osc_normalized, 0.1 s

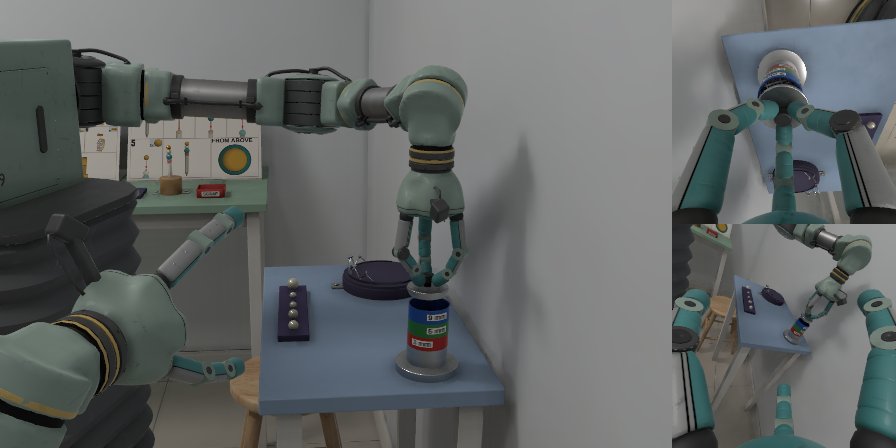R 450 -193 1042, -1 100 -7, 100 1 -1, 142, tips 0 -82 147, 71 41 147, -71 41 147. L 606 187 943, 0 0 -100, -68 -73 0, 13, tips 0 13 146, 13 -7 146, -13 -7 146. Base. Camera 757 -748 1279, -28 92 -27, 96 29 0

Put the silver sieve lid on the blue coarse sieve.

[0.000, 0.000, 0.000, 0.000, 0.000, 0.000, -1.00, 0.000, 0.000, 0.000, 0.000, 0.000, 0.000, 0.000, 0.000, 0.000, 0.008, 0.009, -0.038, 0.000, 0.000, 0.000, 1.00, 0.000, 0.000, 0.000, 0.000, 0.000, 0.000, 0.000, 0.000, 0.000, 0.000, 0.000, 0.000]
